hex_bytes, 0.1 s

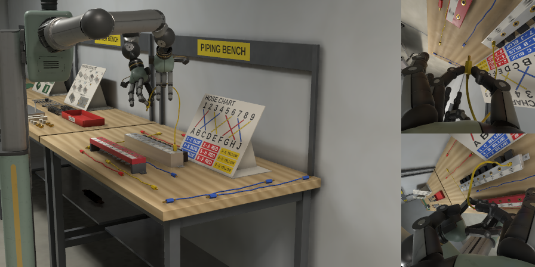R -148 256 2212, -8 74 66, 8 67 -74, 24, tips 0 -22 129, 23 101 130, 0 20 131, -23 102 129. L -208 345 2211, 32 86 -40, 53 19 82, 6, tips 0 13 144, 23 -79 145, 0 -11 145, -23 -79 145. Base. Camera 608, 0 21 98, 100 0 0

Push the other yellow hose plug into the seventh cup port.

8158007B27E480386BCF980080080080080080080080080080080080087B7EF8417C97CC7FFFFF800800800800800800800800800800800800800800800
